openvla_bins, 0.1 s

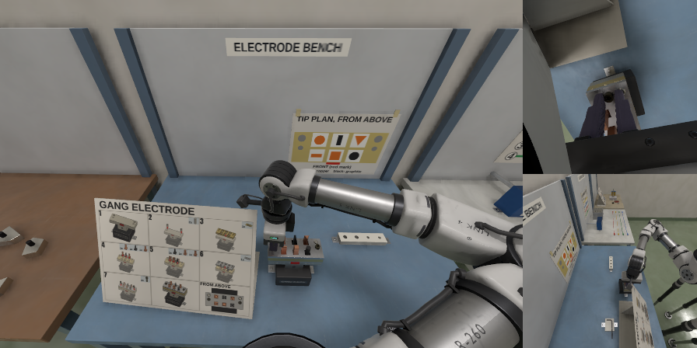R 34 188 537, 0 79 62, 13 -61 78, 15. Base. Camera 629, 0 -78 -63

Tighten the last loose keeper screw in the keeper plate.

124 129 127 128 128 128 32 128 128 128
